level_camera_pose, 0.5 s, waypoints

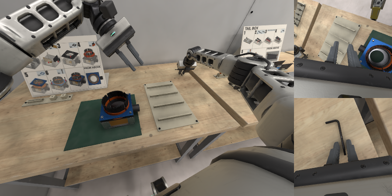R 262 389 662, 1 87 50, 100 -2 1, 19. L -37 159 323, 61 77 -21, -76 49 -43, 24. Base. Head -22 45. Camera 402, 0 71 71, 100 0 0
R566597415501587550600498501019 L491540331561577479424549457024 B500500500 E500500

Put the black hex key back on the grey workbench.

R565592414501587550600498501016 E501500
